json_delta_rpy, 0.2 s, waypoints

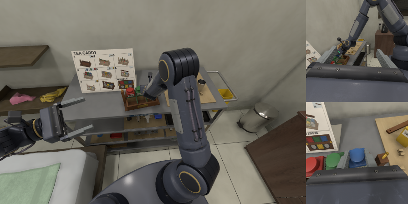R 632 -248 100, 79 -24 -57, -30 -95 0, 40. L 364 96 329, 11 -99 -7, -98 -9 -20, 110. Base. Camera 43 -30 691, 58 -25 -77, -39 -92 0

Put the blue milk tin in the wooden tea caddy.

{"right": {"position": {"x": -0.1, "y": -0.1, "z": 0.2}, "rotation": {"roll": 0.0, "pitch": -0.1, "yaw": 0.0}, "grip": 0.50}, "left": {"rotation": {"roll": 0.0, "pitch": -0.1, "yaw": 0.0}}}
